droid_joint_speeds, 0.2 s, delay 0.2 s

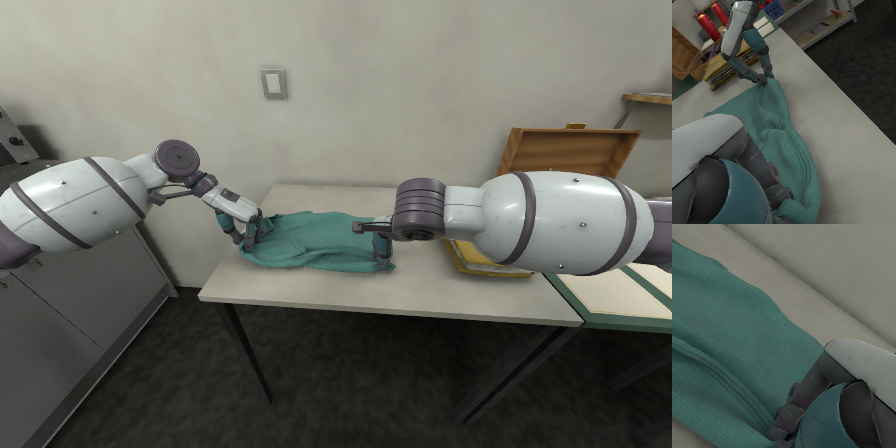R joints 125 47 -93 124 51 -80 80, 699 -92 29, 0 0 -100, 100 2 0, 0, tips 22 45 154, 31 65 155, 6 63 154. L joints 104 59 -61 97 109 -77 -53, 723 269 46, 0 0 -100, -5 100 0, 0, tips 20 -46 154, 30 -63 155, 4 -60 154. Torso joints 277. Base. Head 3 35. Camera 267 5 443, 82 4 -58, 5 -100 0

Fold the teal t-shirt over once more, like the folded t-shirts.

[0.06, 0.03, 0.07, -0.02, 0.11, -0.03, -0.08, 1.00, 0.000, 0.000, 0.000, 0.000, 0.000, 0.000, 0.000, 0.000, 0.000, 0.05, 0.05, 0.03, 0.10, -0.11, 0.10, 0.33, 1.00, 0.000, 0.000, 0.000, 0.000, 0.000, 0.000, 0.000, 0.000, 0.000, 0.000, 0.000, 0.000, 0.00, 0.00, 0.00]
